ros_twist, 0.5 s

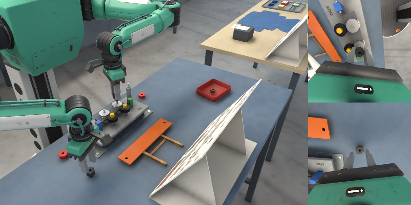R 579 -262 56, 0 0 -100, 28 -96 0, 36. L 461 4 133, 1 1 -100, -89 45 0, 28. Base. Camera 1102 -624 713, -48 66 -57, 81 59 -1

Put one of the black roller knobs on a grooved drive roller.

right_twist: {linear: {x: 0.000, y: 0.000, z: 0.000}, angular: {x: 0.00, y: 0.00, z: 0.00}}
right_gripper: {position: 0.036}
left_twist: {linear: {x: 0.000, y: 0.000, z: -0.018}, angular: {x: -0.01, y: 0.00, z: 0.00}}
left_gripper: {position: 0.016}
cmd_vel: {linear: {x: 0.000, y: 0.000}, angular: {z: 0.000}}
